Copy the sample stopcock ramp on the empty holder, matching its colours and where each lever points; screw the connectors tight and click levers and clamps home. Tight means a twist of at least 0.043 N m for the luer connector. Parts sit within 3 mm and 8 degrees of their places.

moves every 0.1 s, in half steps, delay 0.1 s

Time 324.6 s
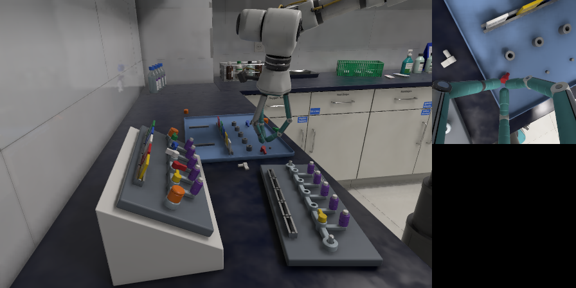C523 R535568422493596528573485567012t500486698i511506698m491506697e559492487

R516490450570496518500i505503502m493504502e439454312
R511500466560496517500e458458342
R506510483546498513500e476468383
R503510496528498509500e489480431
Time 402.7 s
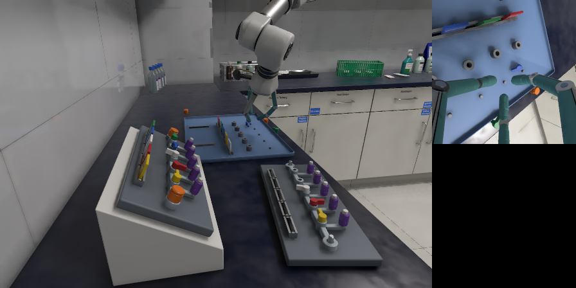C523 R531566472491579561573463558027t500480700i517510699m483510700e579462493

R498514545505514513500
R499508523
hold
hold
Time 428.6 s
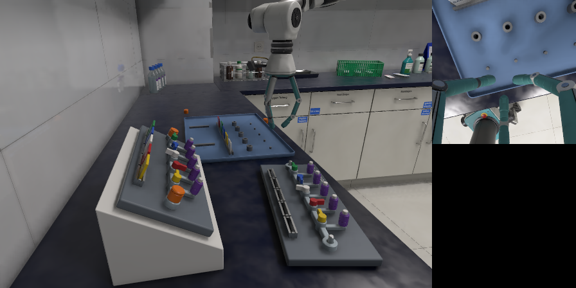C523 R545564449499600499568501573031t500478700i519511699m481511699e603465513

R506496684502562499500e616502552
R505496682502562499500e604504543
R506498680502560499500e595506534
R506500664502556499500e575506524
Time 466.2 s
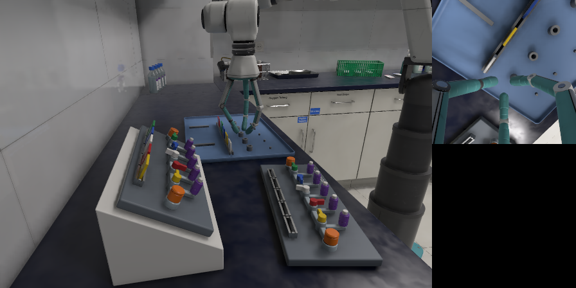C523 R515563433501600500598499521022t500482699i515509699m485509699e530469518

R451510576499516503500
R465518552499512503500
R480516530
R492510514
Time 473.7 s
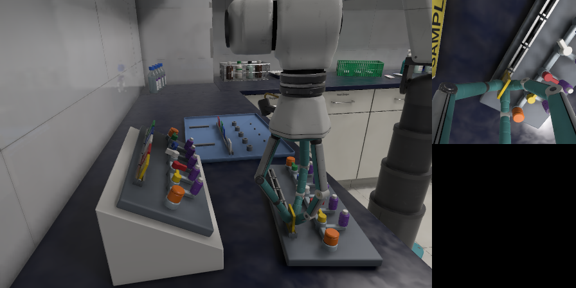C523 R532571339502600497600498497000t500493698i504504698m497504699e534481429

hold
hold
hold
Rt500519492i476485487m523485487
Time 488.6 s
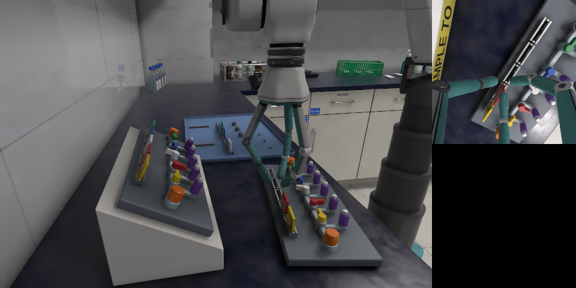C523 R527562365500600495600500502022t500482699i515509699m485508699e522473459

R457486670504492500500e487480658
R457488670504492500500e498482661
R456490671504492500500e508478658
R456490671504490500500
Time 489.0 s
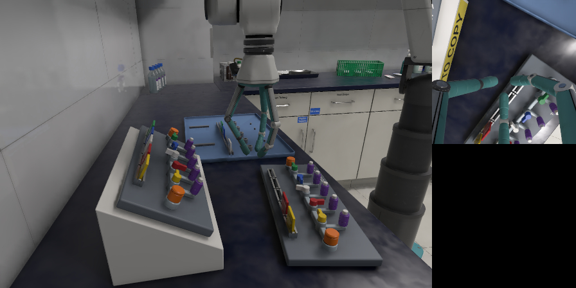C523 R520560391500600497600500506022t500482699i515509699m485508699e521470484

R456494668504490500500
R460504662504492500500
R464516648504492500500
R472530614
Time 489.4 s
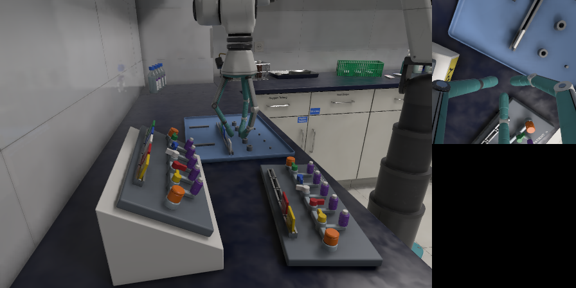C523 R513560417500600498599500511022t500482699i515509699m485508699e526468507

R483538576
R492534539
hold
hold
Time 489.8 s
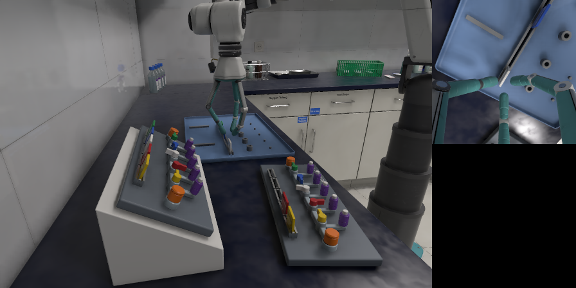C523 R509565429500600499599500513022t500482699i515509699m485508699e528469514

hold
hold
R508516498
R513532495500498500500
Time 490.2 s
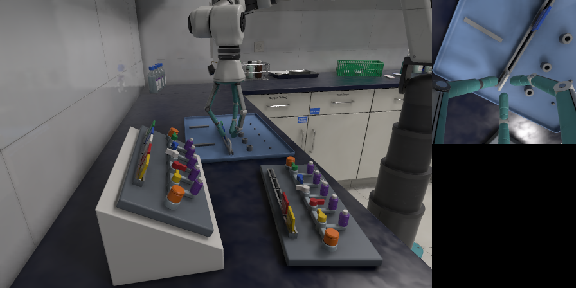C523 R509566430500600500599500513022t500482699i515509699m485508699e528469513

R512546493
R509548495
R506536499
hold
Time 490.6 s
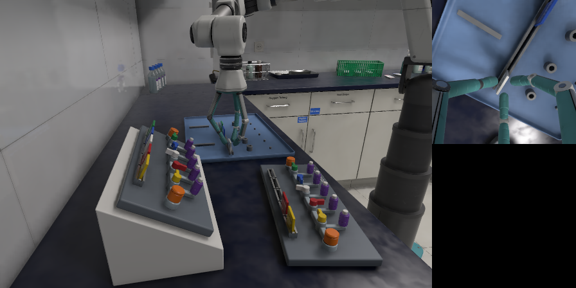C523 R511574429501600500599499513022t500482699i515509699m485508699e528472511

hold
hold
hold
Rt500504500i496498500m504498500
hold
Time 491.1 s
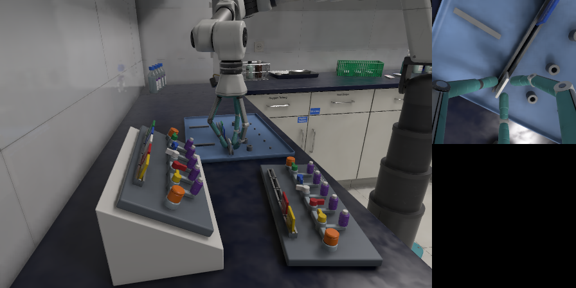C523 R511575429500600500599500513022t500483699i515509699m485508699e528472511

Rt500504500i496498500
Rt500504500i496498500m504498500
Ri497498500
Rt500504500i496498500m504498500
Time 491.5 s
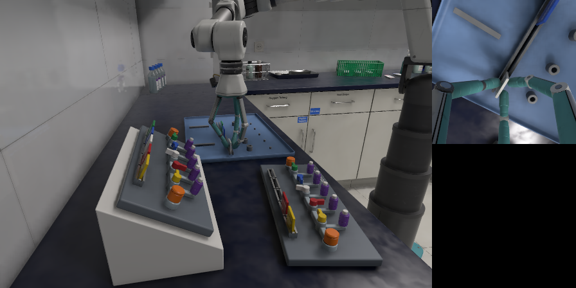C523 R511575429500600500599500513010t500489699i510506699m490506699e528472511

Rt500504500i496498500m504498500
Rt500499500i496498500m504497500
R502488499i496497500m504497500
R502472499i496497500m500499500
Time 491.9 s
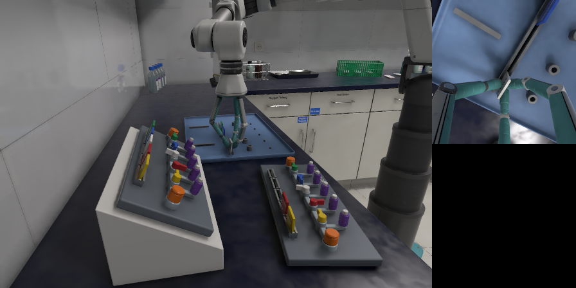C523 R511575429500600500599500513004t500489700i506504700m494504700e528472511

R502458499t500507498i494496497m507496497
R503450501t500517494i482489490m519489490
R503456501t500526489i471483482m531482482
R503470501t500526488i469481481m533481481
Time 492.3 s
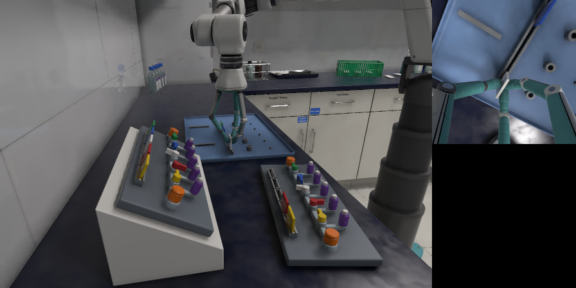C523 R511569429500600500599500513000t500491699i504503699m496503699e528470513

hold
Rm532481481
hold
hold
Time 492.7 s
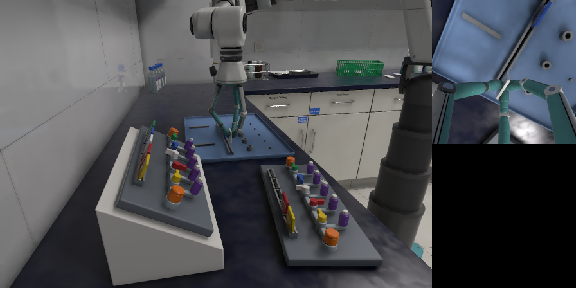C523 R511567429500600500599500513000t500492698i503503698m496503699e528470513

R510494474498502501500
R520492445497504499500e485496465
R533488406495506498500e477504437
R540484379492508498500e472506413
R548482356490508499500e472512401
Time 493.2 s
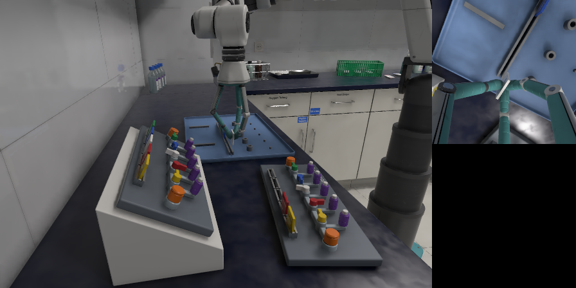C523 R513566421501600498599499511000t500492698i503503698m496503699e525470505

R552480343489508497500e474514388
R555480336487510498500e479512379
R557482335486510496500e485512374
R555482336487510498500
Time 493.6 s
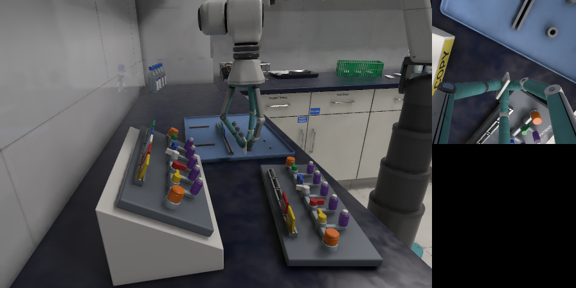C523 R521564396502600492600498507000t500492698i503503698m496503699e521472486

R554484342487510498500
R549490358489508497500
R543500380489506497500
R531516412492504498500
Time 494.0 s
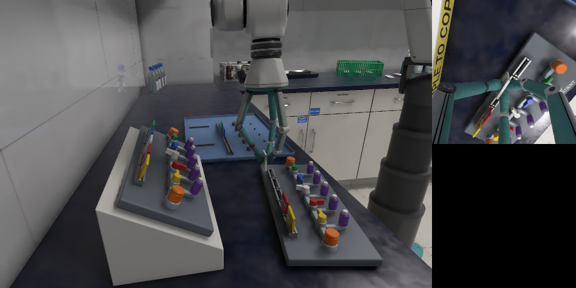C523 R528562372504599487600497502000t500492698i503503698m496503699e521474467

R521528443495504498500
R513528470
hold
hold
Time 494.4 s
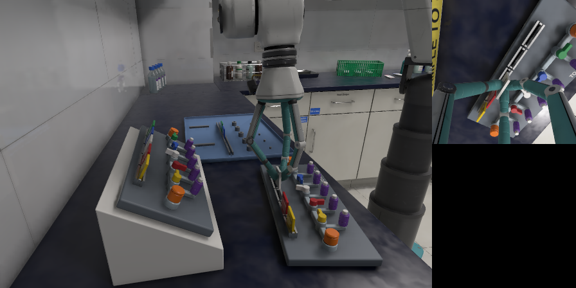C523 R532566362505599484600495500000t500492698i503503698m496503699e523477461

hold
hold
R505504497
R506508494501500502500
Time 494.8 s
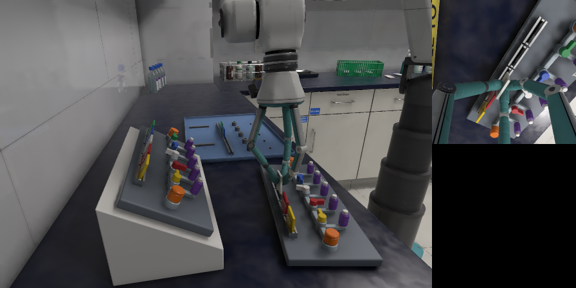C523 R532566362504599484600496500000t500492698i503503698m496503699e523477461

R506512494
R505512497
R505510502
hold
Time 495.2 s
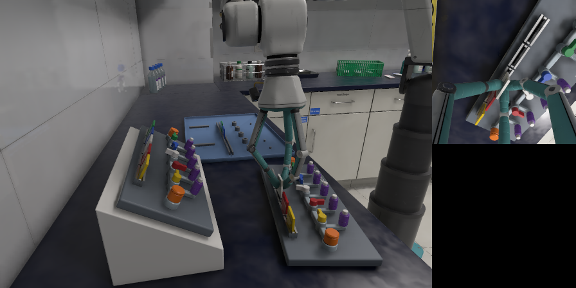C523 R532569362504599484600496500000t500492698i503503698m496503699e523478460

R505502504503500501500
R504500503509500500500
R503502496521500500500
R501504490528500501500
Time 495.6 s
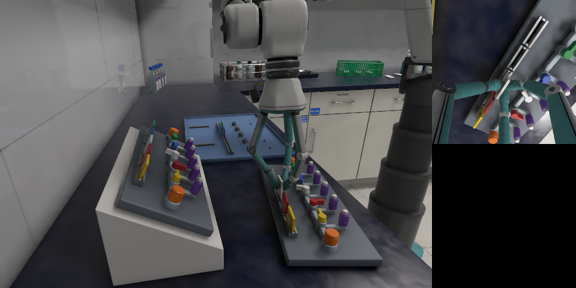C523 R532569362504599488600496500000t500492698i503503698m496503699e523478458

R502506487525500500500
R502508492
R503508498504500500500
R503508501497500502500
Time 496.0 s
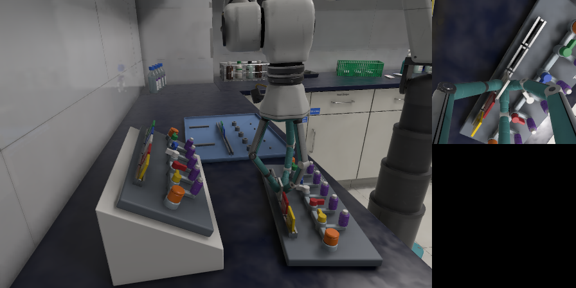C523 R532571361504600498600496500000t500492698i503503698m496503699e525478450

R503506501
R503504501
hold
hold
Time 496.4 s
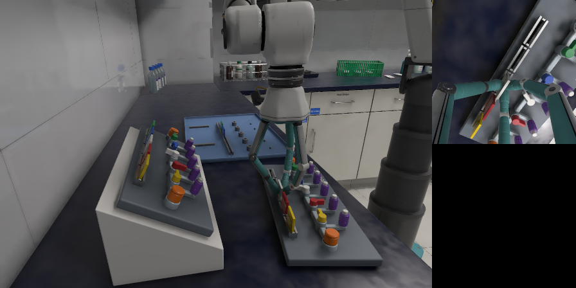C523 R532572361503600496600497500000t500492698i503503698m496503699e525478451

Rt500519492i477486487m524486487
Rt500506498i492495497m509495497
Rt500499500i501500500m499500500
Rt500499500i501500500m499500500
Rt500499500i501500500m499500500
Rt500498500i501501500m499501500
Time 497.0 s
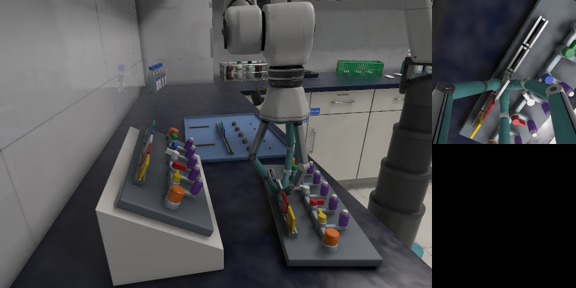C523 R532572362503600496600496500003t500490698i505504699m494504699e525479451

Rt500494500i506503500m494503500
Rt500492501i510505500m490505500
Rt500494501m493503500
Rt500499501
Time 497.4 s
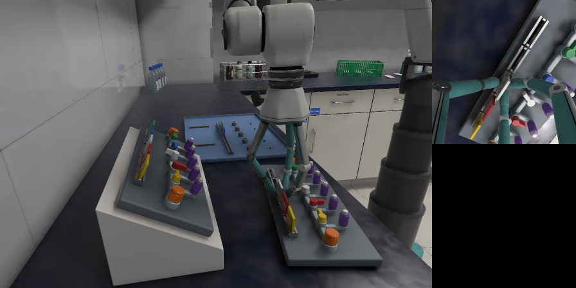C523 R532572362503600496600496500019t500482699i512508699m487508699e525479451

Ri501500500
hold
hold
R500472509m499501500
R496448525
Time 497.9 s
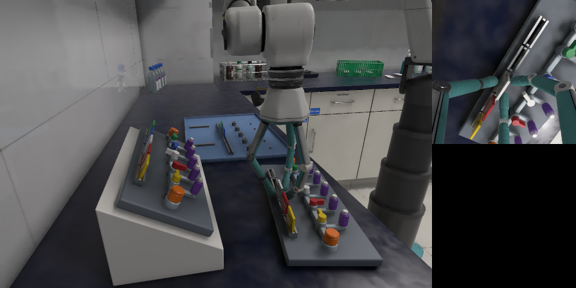C523 R532572362504600497600496500022t500482699i515509699m485509699e525478451

R485434563500498500500
R474438606500496500500
R463454644501494502500e478464641
R460468667503494501500
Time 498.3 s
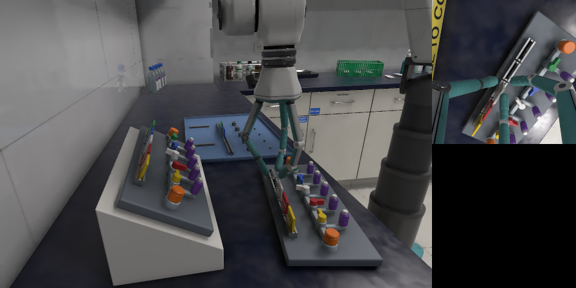C523 R528563374503600496600497501023t500482699i515509699m484509699e522473465

R458480675503494501500
R458488679503492501500
R457490677503492501500
R458490679504492503500
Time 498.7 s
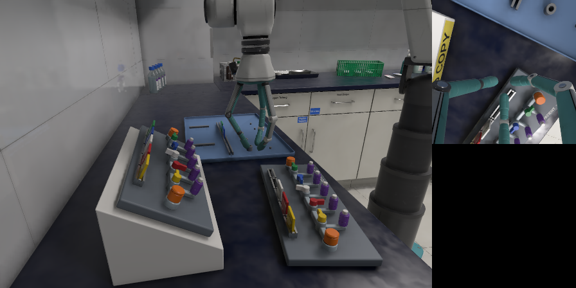C523 R521560402502600497600498505023t500482699i515509699m484509699e522470491

R457490677504492503500
R458492679504494503500
R457494677504494503500
R457496677503494501500
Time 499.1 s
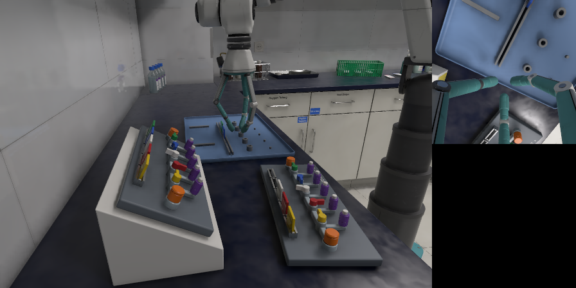C523 R514560429501600498600499509023t500482699i515509699m484509699e529467516

R459504669503492501500
R461514657503494501500
R471530621504494503500
R481540581
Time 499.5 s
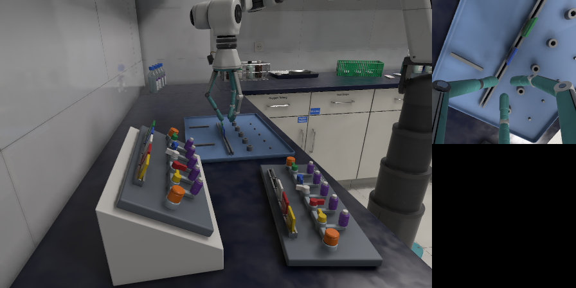C523 R507562454501600499599499512023t500482699i515509699m484509699e540465534

R492532543
R497520520
R501506506
hold
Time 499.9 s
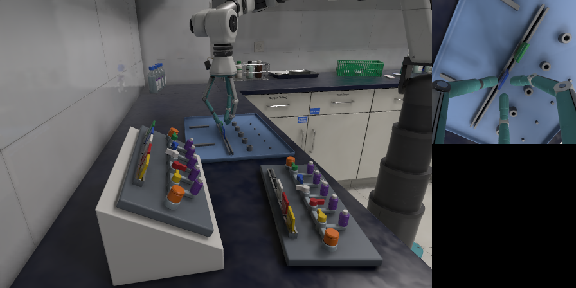C523 R506566460500600500599500513023t500482699i515509699m484509699e542465537

hold
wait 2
R507516496
R508532493500498500500
R508548493
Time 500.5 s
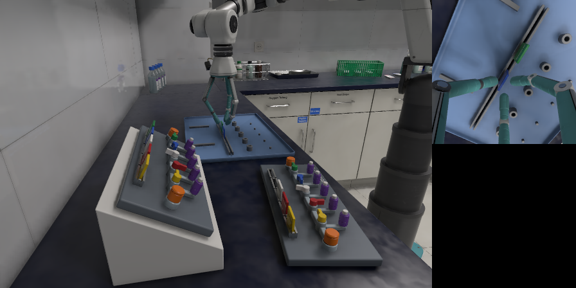C523 R506567459500600500599500513023t500482699i515509699m484509699e541466536

R507548496
R505534497
R504518500
hold
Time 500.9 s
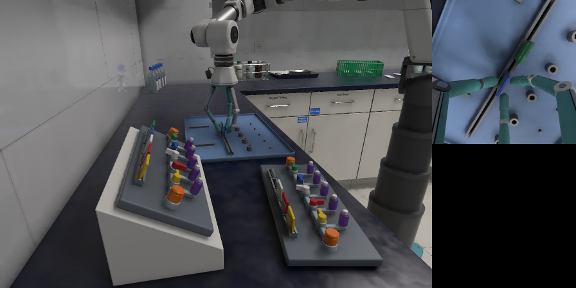C523 R506574459500600500599500514023t500482699i515509699m484509699e540467534

hold
hold
Rt500503500i499499500m502498500
Rt500505500i497498500m504497500
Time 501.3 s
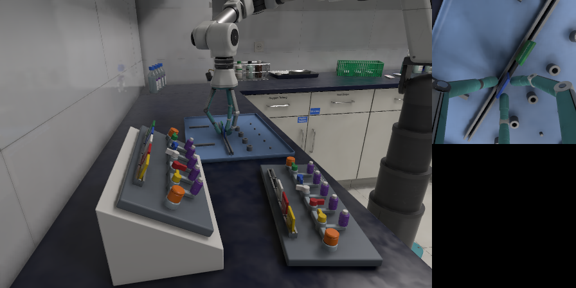C523 R506575459500600500599500514022t500483699i515509699m485509699e540467534

Rt500505500
Rt500505500i497498500m504498500
Rt500505500i497498500m504498500
Rt500505500i497498500m504498500
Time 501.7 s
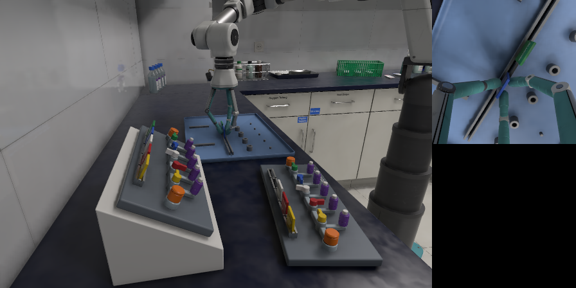C523 R506575459500600500599500514010t500490700i511506699m490506699e540467534

Rt500501500i497498500m504498500
Ri496498501m500499500
R504494500m499500500
R504480500i496497500
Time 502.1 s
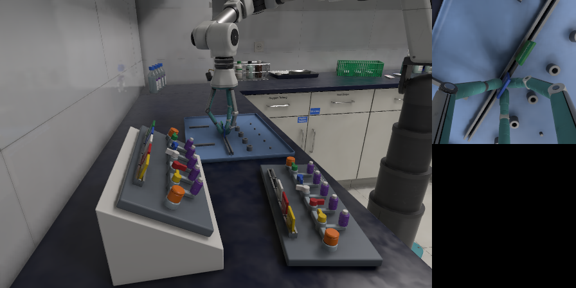C523 R506575459500600500599500514007t500490700i508505700m491506700e540467534

R502464499i494496500
R502452499t500511496i488492494m513492495
R502452499t500521491i477486487m525485488
R504464500t500529486i470480481m532481482
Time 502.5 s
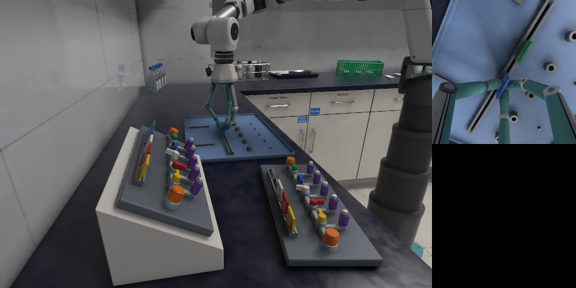C523 R506569459500600500599500514000t500492699i503504699m495504699e541466535

Rt500527487i471480482m531481482
Rt500526488
Rt500525489i471479482
hold
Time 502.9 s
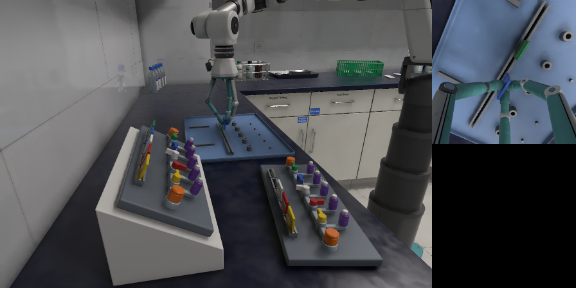C523 R506567459500600500599500514000t500493698i503504699m496504698e542466536

hold
R510494474499502498500
R518492442497504499500
R531490400495506498500i472478482e457504444
R541488367495506498500e447506422
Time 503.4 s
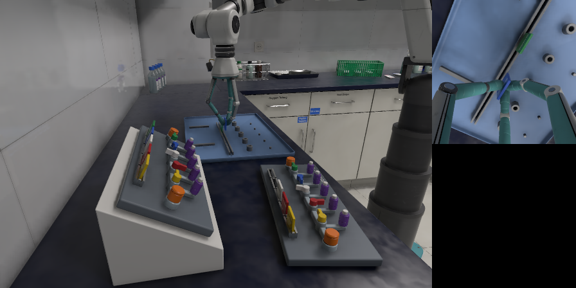C523 R508566452501600499599499512000t500493698i503504699m496504698e539467532

R549486345495508498500
R552484334495508498500i470480481
R555484327492510498500
R554484326492510498500
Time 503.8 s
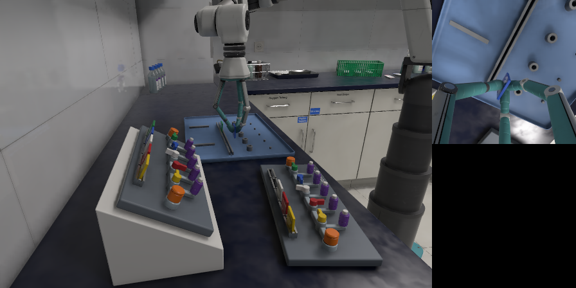C523 R515565427502600496600499508000t500493698i503504699m496504698e529468515

R556484325492510498500
R556484325492508498500e462512358
R554484326492508498500e470508356
R554486330492508498500
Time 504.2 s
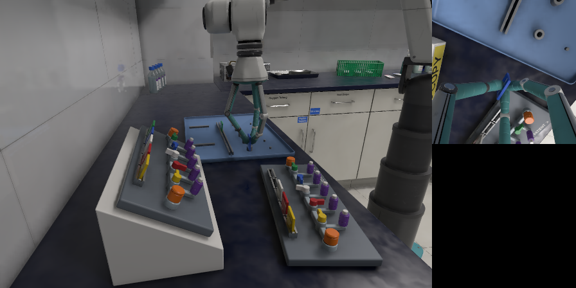C523 R523562400503600492600497503000t500493698i503504699m496504698e522470493

R551492348492508498500
R543500368492508498500
R533516404
R524530436
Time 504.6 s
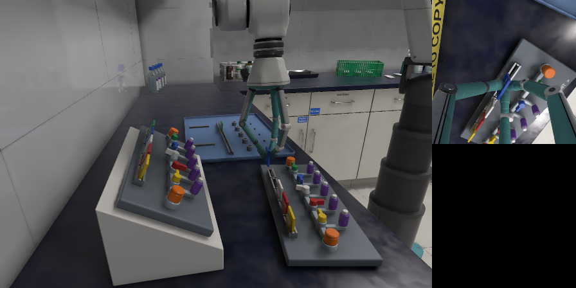C523 R530562378504599488600496499000t500493698i503504699m496504698e521472473

R514528467497502499500
R507518484
hold
R503500498
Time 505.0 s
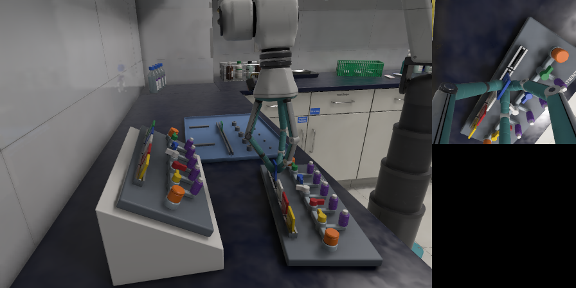C523 R531566374504599487600495498000t500493698i503504699m496504698e521475469

hold
hold
R503502498497500499500
R505506497496500500500
R505510497
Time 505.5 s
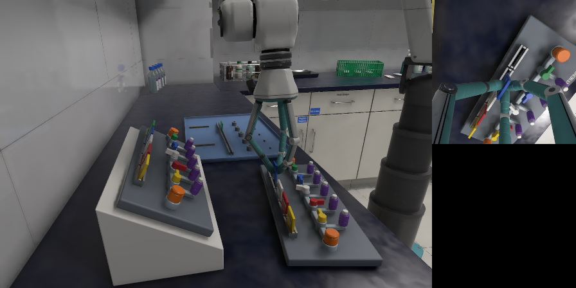C523 R532567373505599486600495498000t500493698i503504699m496504698e521475470

R504512500497498499500
hold
R504506503
R504502503503500501500
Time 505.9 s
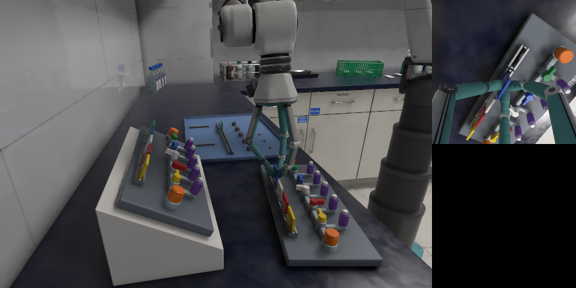C523 R532569373505599485600495499000t500493698i503504699m496504698e522476470

R504500503509500500500
R503502496519500501500
R503502489528500501500
R503506489524500503500
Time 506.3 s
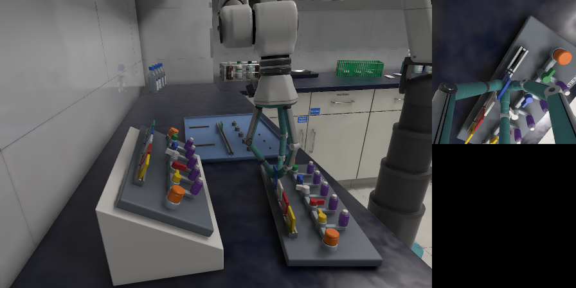C523 R532569374505600493600495499000t500493698i503504699m496504698e522476465

R504508491
R503510498505500502500
R503510501498500501500
R503508501496500500500
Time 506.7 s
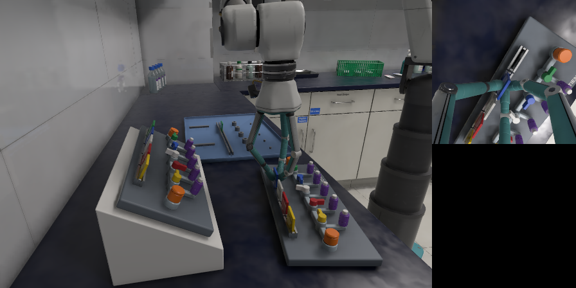C523 R532571373504600499600496499000t500493698i503504699m496504698e523476460

hold
hold
hold
hold
Rt500513495i484490492m516490493
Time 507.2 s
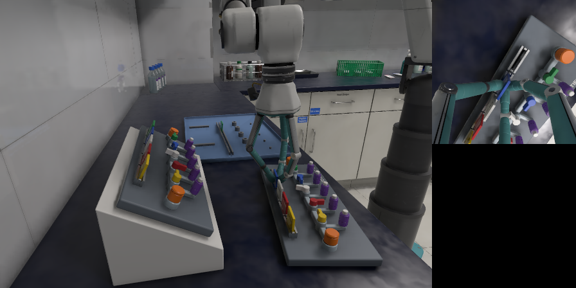C523 R532572373504600497600495499000t500493698i503504699m496504698e523477461

Rt500499500i500500501m500500501
Ri501500500m499500500
Rt500499500i501500500m499500500
Rt500499500i501500499m499500499
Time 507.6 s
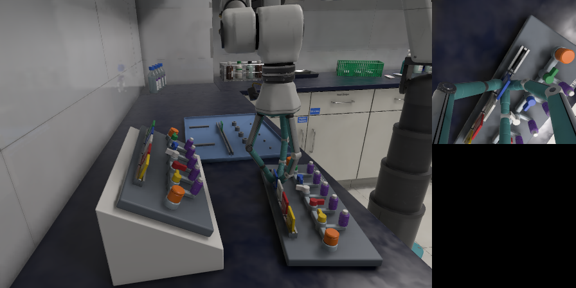C523 R532572373504600497600495499004t500491698i505506700m494506699e523477461

Rt500498499i502501499m498501499
Rt500492500i510504500m493503500
Rt500491501i511504500
Rt500495502i507502501m495502501
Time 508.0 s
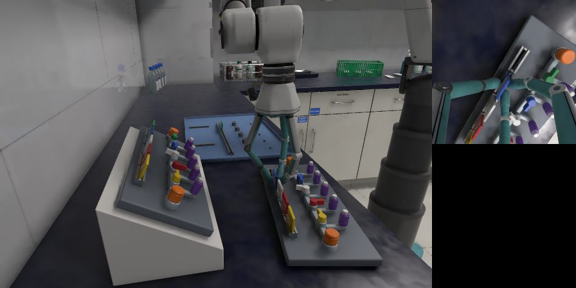C523 R532572373504600497600495499019t500483698i513509699m488508699e523477461

Ri502500500m497500500
Rt500501500m498500500
hold
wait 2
R501474506t500499500
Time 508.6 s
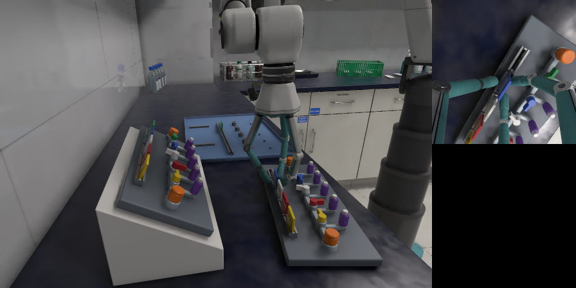C523 R532572373504600497600495499022t500483699i515509699m485509699e523477461

R497452520
R487438555500498500500
R477440595
R467454630501496502500e492466630
